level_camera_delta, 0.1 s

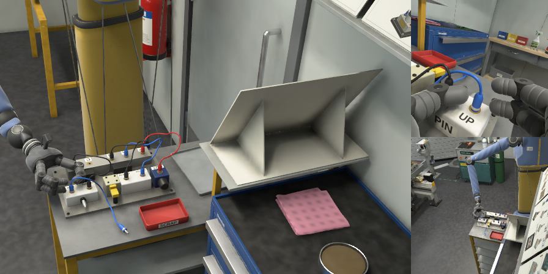R -329 1038 1211, 73 14 -67, -64 -18 -74, 26, tips 0 -25 159, 15 24 160, -15 24 160. Base. Camera 1116, 4 57 82, 100 -6 0

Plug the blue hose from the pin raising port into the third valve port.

R498500502500500500499t500499500i500499500m500501500 B500500500
